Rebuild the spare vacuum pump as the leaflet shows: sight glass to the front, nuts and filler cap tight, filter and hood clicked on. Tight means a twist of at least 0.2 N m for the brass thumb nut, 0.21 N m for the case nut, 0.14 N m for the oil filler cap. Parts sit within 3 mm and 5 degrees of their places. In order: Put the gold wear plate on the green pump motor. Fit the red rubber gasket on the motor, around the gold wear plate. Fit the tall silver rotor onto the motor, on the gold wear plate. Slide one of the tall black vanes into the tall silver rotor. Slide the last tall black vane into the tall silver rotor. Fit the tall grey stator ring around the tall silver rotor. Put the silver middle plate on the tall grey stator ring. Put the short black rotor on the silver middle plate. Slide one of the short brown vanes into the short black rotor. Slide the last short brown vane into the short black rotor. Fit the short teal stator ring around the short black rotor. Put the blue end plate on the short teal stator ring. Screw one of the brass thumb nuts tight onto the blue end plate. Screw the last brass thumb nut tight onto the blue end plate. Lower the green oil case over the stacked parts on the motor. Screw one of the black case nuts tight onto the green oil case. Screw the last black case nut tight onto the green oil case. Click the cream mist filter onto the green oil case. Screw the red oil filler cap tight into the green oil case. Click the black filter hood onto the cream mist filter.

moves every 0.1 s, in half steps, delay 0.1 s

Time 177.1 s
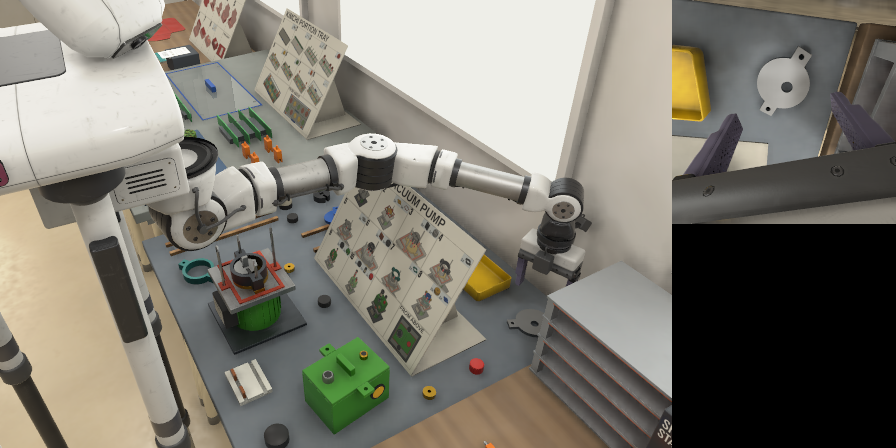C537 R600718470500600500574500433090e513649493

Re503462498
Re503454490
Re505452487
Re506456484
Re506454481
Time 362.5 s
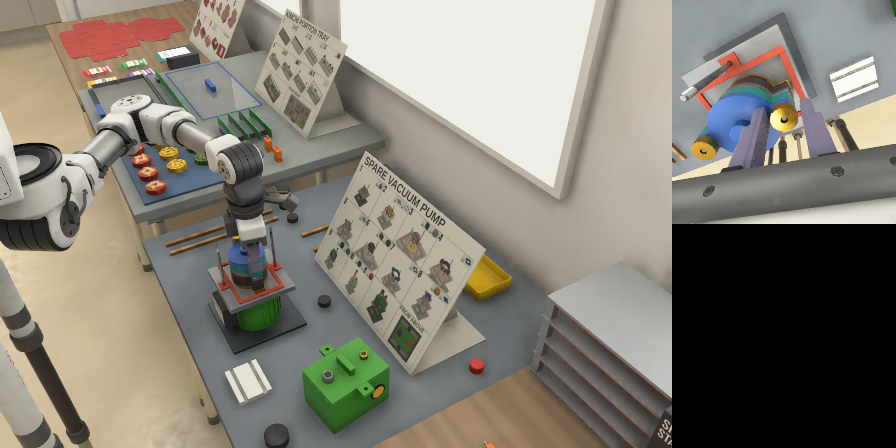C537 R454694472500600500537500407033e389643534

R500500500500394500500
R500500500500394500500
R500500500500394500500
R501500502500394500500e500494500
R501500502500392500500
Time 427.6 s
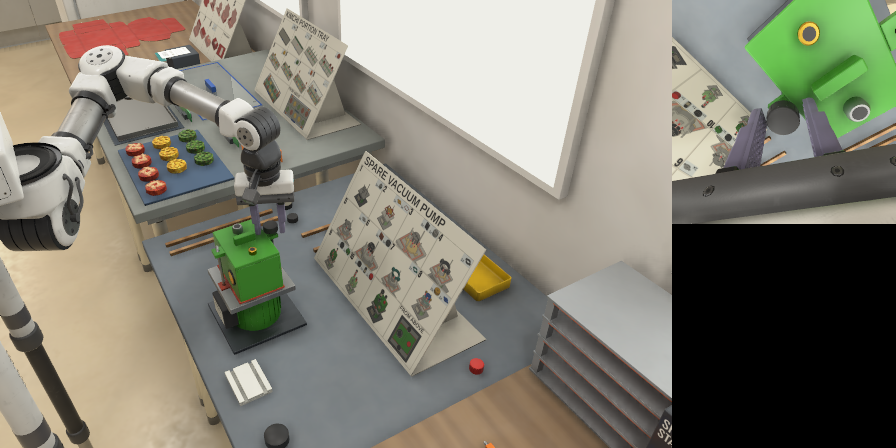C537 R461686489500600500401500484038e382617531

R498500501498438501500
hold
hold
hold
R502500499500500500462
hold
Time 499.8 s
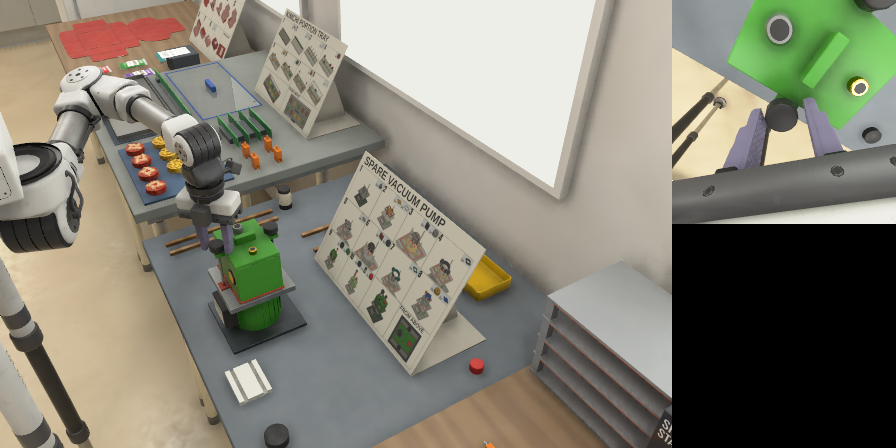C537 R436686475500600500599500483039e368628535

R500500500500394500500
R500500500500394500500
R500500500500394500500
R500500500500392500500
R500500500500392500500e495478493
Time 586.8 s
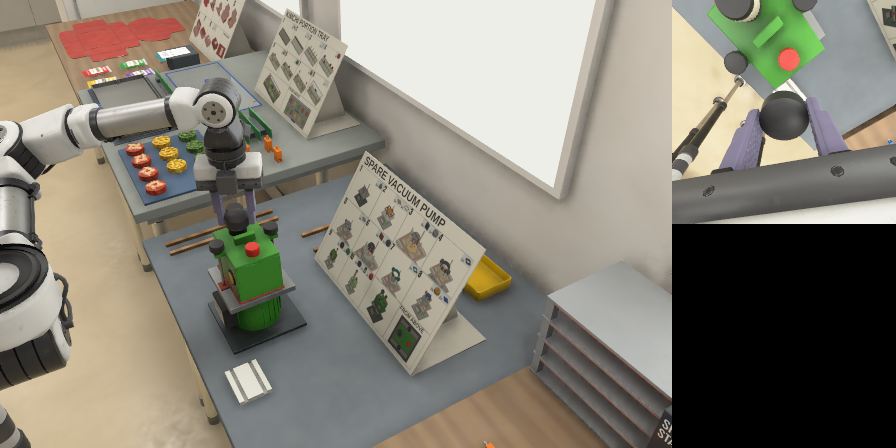C537 R449662467500600499600500503044e362621461

R477498585
R481502577
R485510562
R488518548
R492524530
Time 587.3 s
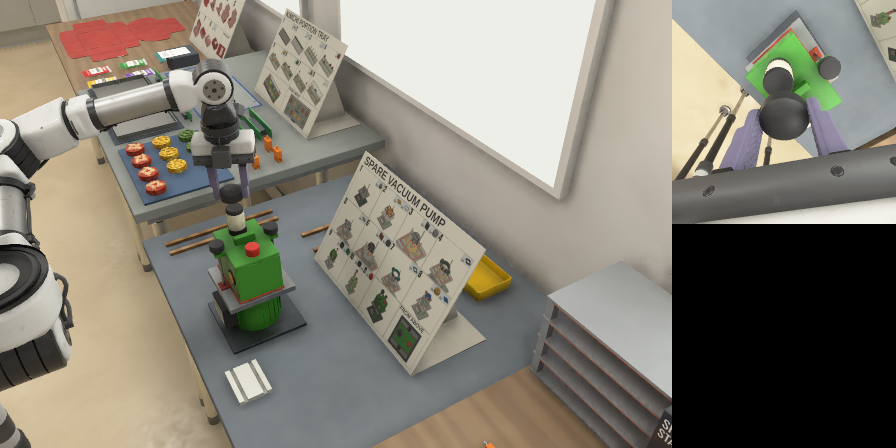C537 R444663488500600499600500503044e360620459

R497528517
R499524506
R501518502
R500510500
hold
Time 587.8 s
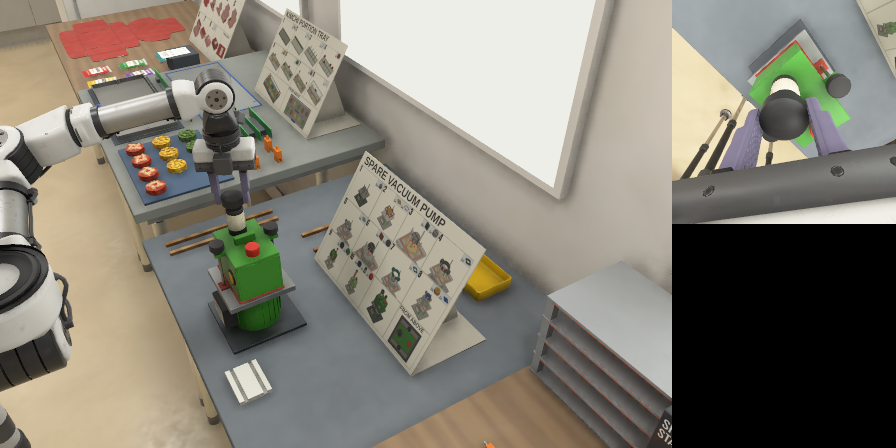C537 R443669491500600500600500503044e360623460

hold
R500500500
hold
R500502500
R500504497
R500506497
R499506498
R500506500
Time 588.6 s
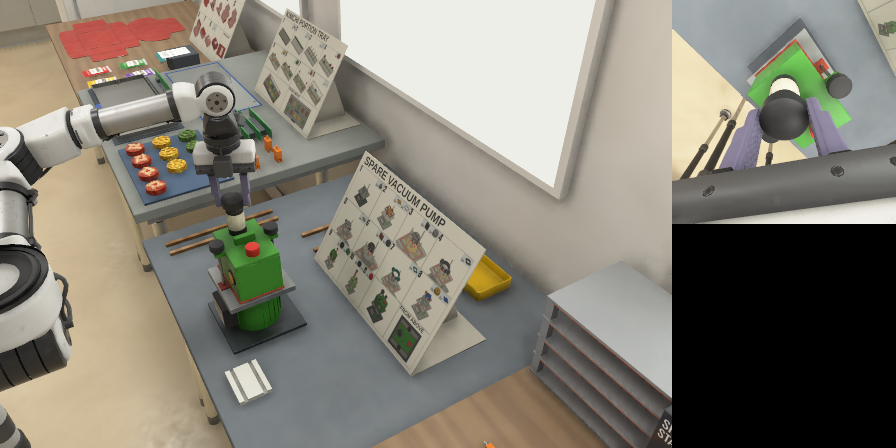C537 R444670491500600500600500503044e359624460

R500506500
hold
hold
hold
R502500499
R502502499
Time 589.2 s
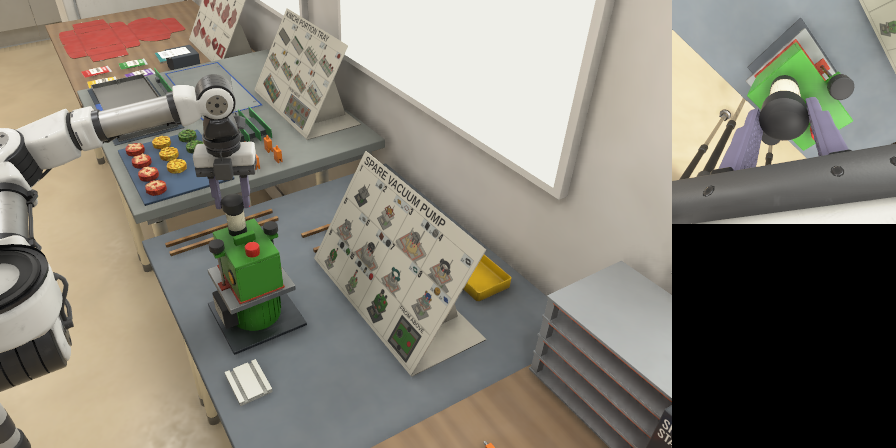C537 R443671491500600500600500503044e359624460

R500504500
R500504500
R500506500
R500506500
R500506500
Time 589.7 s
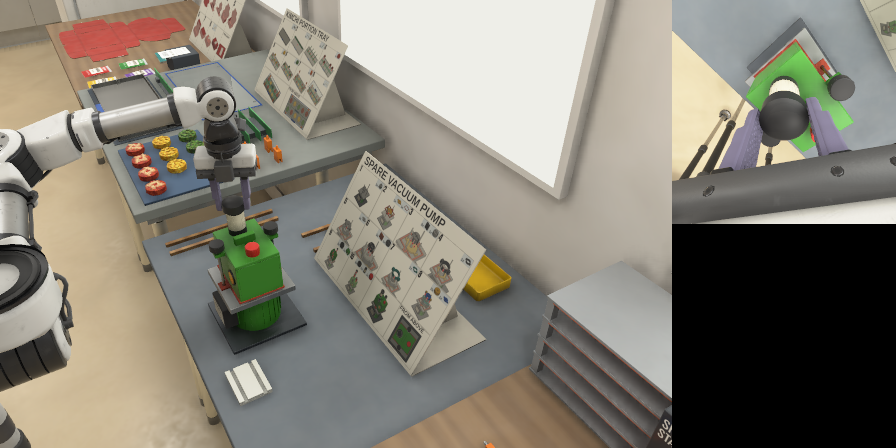C537 R444672490500600500600500503044e359625460

R500506500
R500506500
R500504500
hold
hold
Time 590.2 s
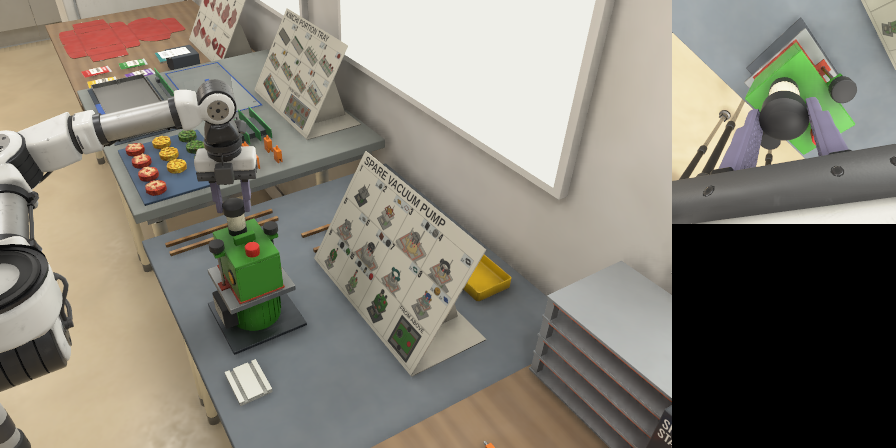C537 R444674491500600500600500503044e359626460

R500502500
hold
R500504500
hold
R501502502
R501502502
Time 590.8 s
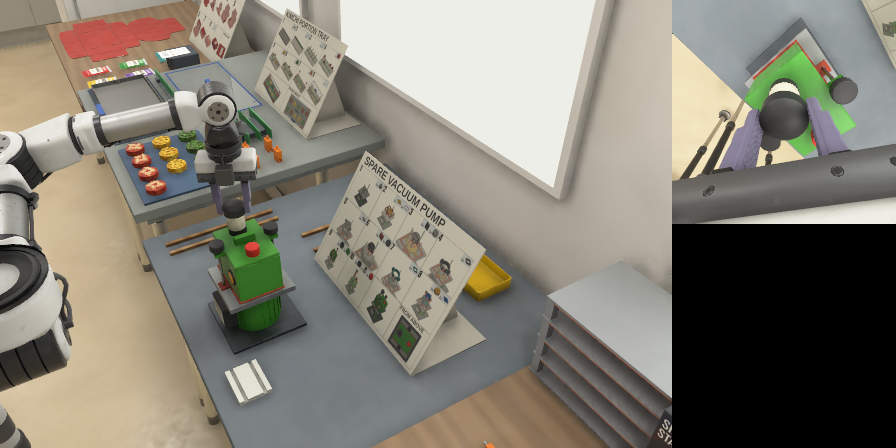C537 R444674491500600500600500503044e359626461

R500504500
R500504500
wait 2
R500504500
R500506500
hold
R500508500
hold
R500510500
R500512500
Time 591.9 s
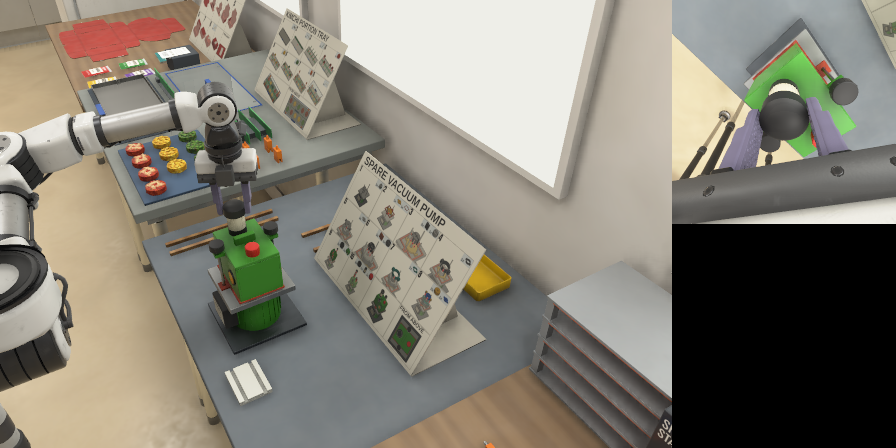C537 R444675491500600500600500503044e359626461

R500514500
hold
hold
R500512500
R500508500
R500504500
R501502502
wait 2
R500500500500498500509
R500498500
hold
R500496500
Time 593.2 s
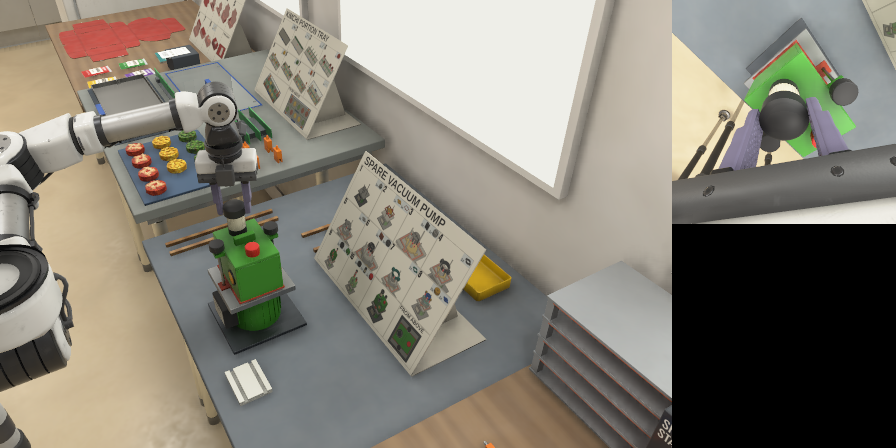C537 R444675491500600500600500504044e359626461

R500494500
R500492500
R500492500
R501492502
hold
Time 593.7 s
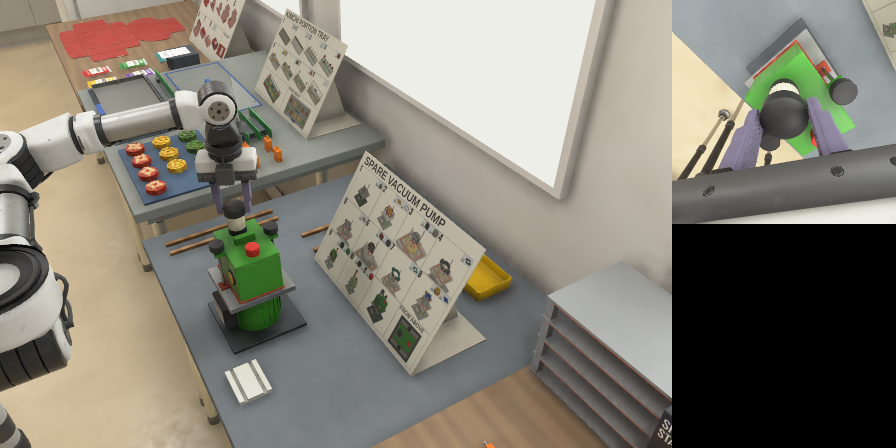C537 R444674491500600500600500504045e359626461

hold
hold
R500498500502500499525
hold
hold
hold
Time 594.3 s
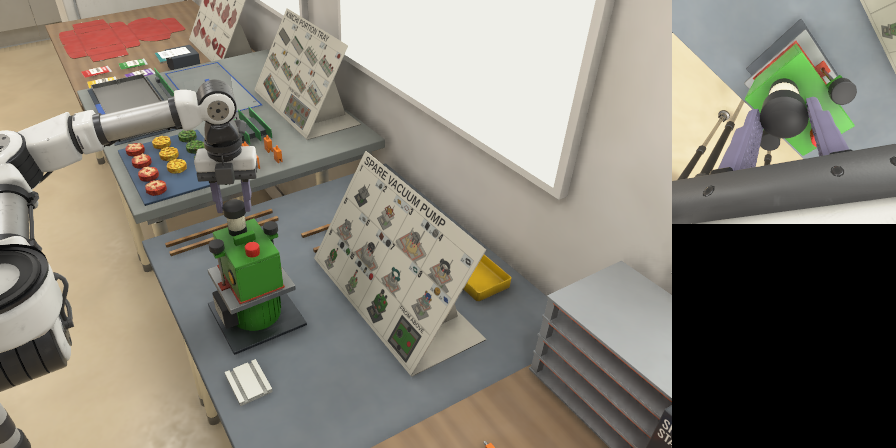C537 R444674491500600500600500504045e359626460

hold
R500500500
hold
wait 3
R500484500
R500464500
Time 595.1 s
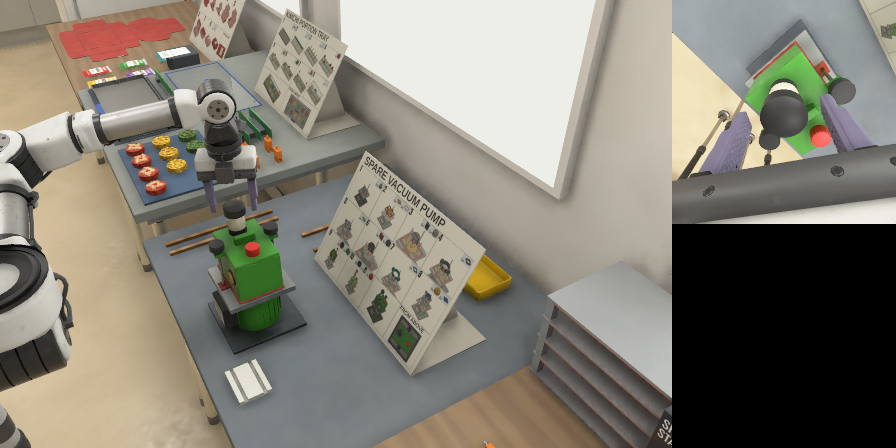C537 R444673491500600500600500504070e359625460

R499440498
R493422497
R473418492
R447426488
R427448483
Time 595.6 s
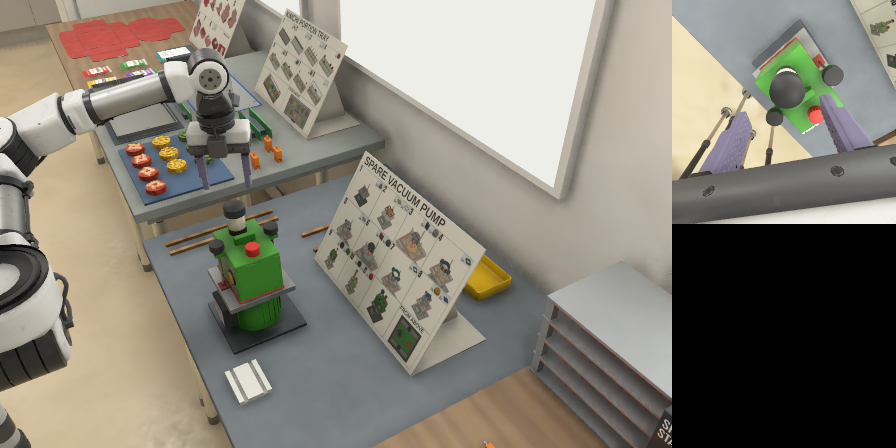C537 R441657490500600500600500504070e359618458

R414468480
R411478482e432492455
R418480485e436470445
R436484486
R457490489e471486469
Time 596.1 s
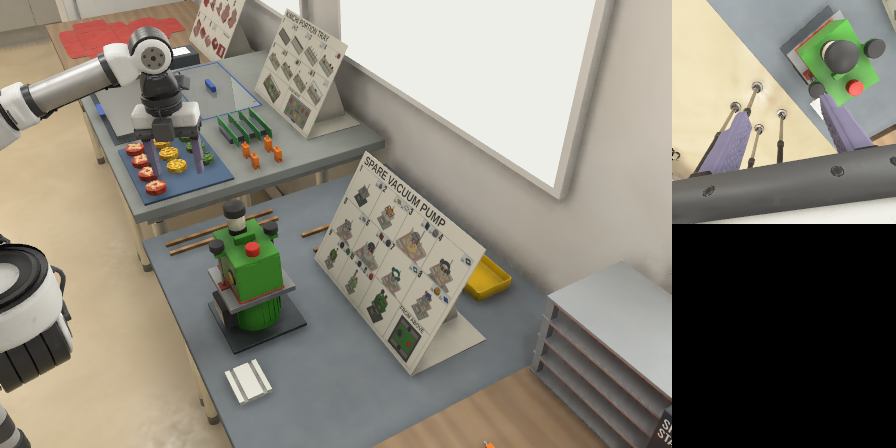C537 R420647486501600501600499504070e341613446

R481496494
R494500499
hold
hold
R500500500
hold
hold
R501500502
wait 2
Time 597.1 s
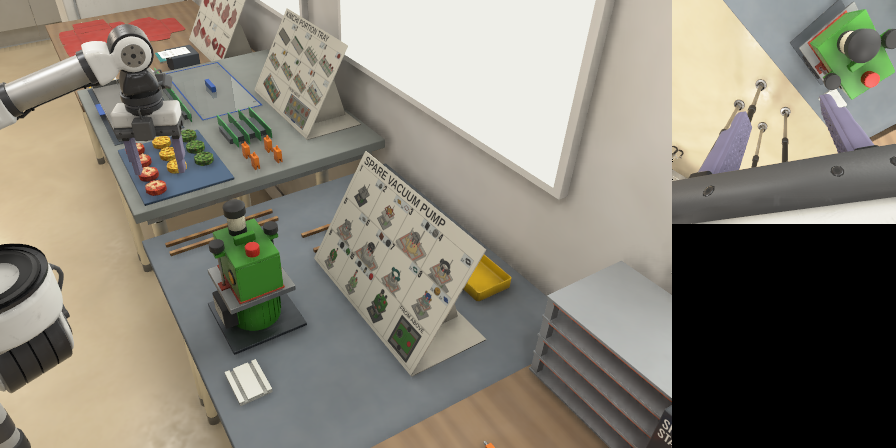C537 R414646484500600500600500504070e337611442

hold
hold
hold
hold
hold
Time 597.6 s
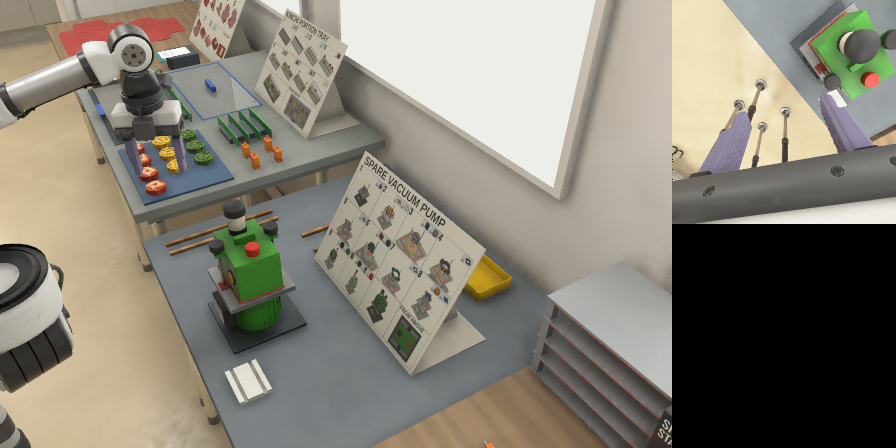C537 R414646484500600500600500504070e337611442

hold
hold
hold
hold
hold
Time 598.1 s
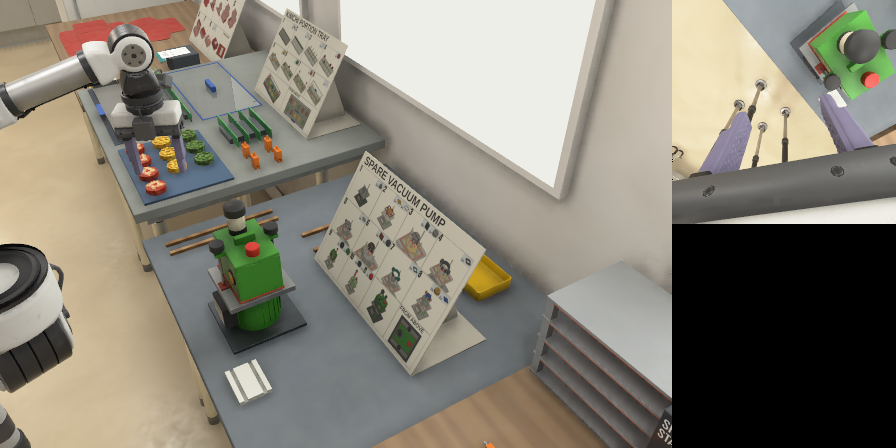C537 R414646484500600500600500504070e337611442

done
